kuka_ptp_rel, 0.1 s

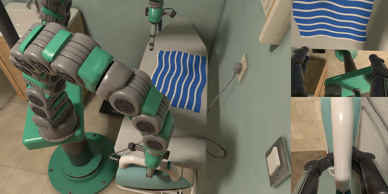R joints 34 6 9 24 -20 23 -99, 399 -547 966, -7 3 -100, 39 92 0, 0, tips 0 -2 142, 12 4 143, -12 3 143. L joints -23 8 -2 14 4 33 92, 532 -33 1139, 0 0 -100, -41 -91 0, 126, tips 0 75 145, 12 -74 147, -12 -74 147. Camera 312 -864 1721, 14 64 -75, 98 -21 0

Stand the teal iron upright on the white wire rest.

R: PTP_REL {A1 0.05, A2 0.06, A3 -0.09, A4 0.11, A5 -0.01, A6 -0.24, A7 0.23}
R: SET_thumb({thumb_x 0.0, thumb_y -6.4, thumb_z 4.3})
R: SET_index({index_x 0.0, index_y 7.8, index_z 4.9})
R: SET_middle({middle_x 0.0, middle_y 5.3, middle_z 4.0})
